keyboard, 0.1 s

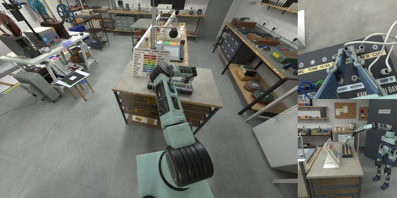R 348 638 790, 13 76 63, 98 0 -21, 10. Base. Camera 1594, 0 76 65, 100 0 0

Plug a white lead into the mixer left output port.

> f3 x10
